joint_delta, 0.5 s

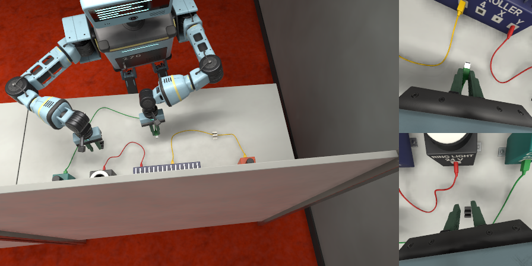R joints 109 63 -82 112 -99 86 -132, 499 -324 101, 18 1 -98, 0 -100 0, 26. L joints 122 8 -102 100 -107 78 -88, 495 -35 81, 36 -2 -93, -5 -100 0, 14. Torso joints 420. Base. Camera 1070 -27 1341, -37 14 -92, 30 95 3

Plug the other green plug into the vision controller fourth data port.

R501499500502500501503500 L500503500504499500501486 B492451421
